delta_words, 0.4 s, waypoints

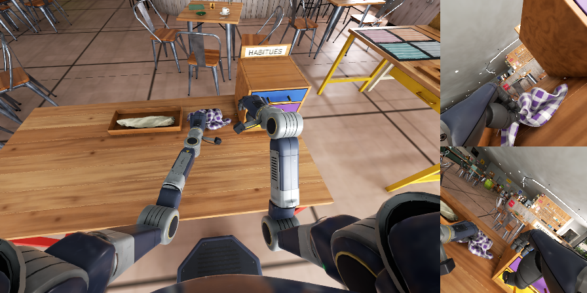R 91 440 459, -12 90 41, -25 -43 87, 49, tips 14 15 125, 21 78 125, 4 79 126, -13 80 122, -27 82 109. L -82 619 602, 5 75 66, -5 66 -75, 0, tips 14 -40 125, 22 -51 126, 2 -50 126, -13 -47 121, -28 -49 109. Base. Head -6 54. Camera 662, 0 81 58, 100 0 0

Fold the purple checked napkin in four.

R left 1 tipaway 0 open 1t500500500i500499500m500500500r500499500l500500500 L left 1 up 16 near 4 tipnear 1 tipleft 1t504466483i497520491m503510494r500500500l500499500 B500500500
